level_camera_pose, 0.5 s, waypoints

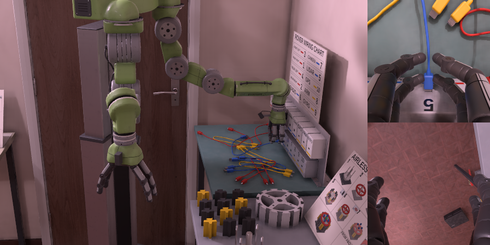R -153 653 1141, 0 100 0, 96 0 -29, 126, tips 18 -74 147, 18 74 147, -18 74 147, -18 -74 147. L 434 866 1994, -1 100 0, -8 0 100, 8, tips 19 12 147, 18 -12 147, -18 -13 147, -18 13 147. Base. Camera 918, 0 37 93, 100 -1 0
R462663535500600500596500471126t500500500i500500500m500500500r500500500 L609716748499600500492500600008t500500500i500500500m500500500r500500500 B500500500

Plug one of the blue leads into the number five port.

L611716749499600500492500600008t500500501m500519492r500482492
